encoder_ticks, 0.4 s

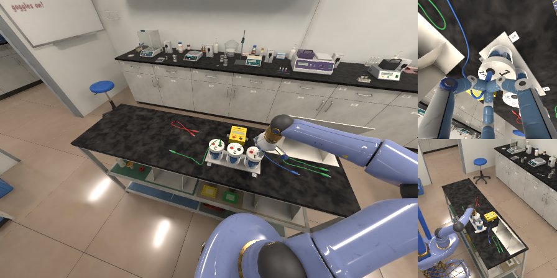R joints -118 -52 -86 119 109 -63 131, 512 30 150, 33 3 -94, -31 95 -8, 0, tips 0 -9 133, 5 3 131, -7 7 134. Torso joints 530. Base. Head 15 47. Camera 17 171 704, 66 18 -73, 26 -97 0
705,1456,1065,3402,3292,1332,3535,0,0,-9,133,5,3,131,-7,7,134,530,0,0,2048,2218,2583

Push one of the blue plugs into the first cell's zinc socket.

657,1443,1034,3341,3347,1274,3487,0,0,4,123,-8,-4,119,10,-5,118,530,0,0,2048,2217,2583
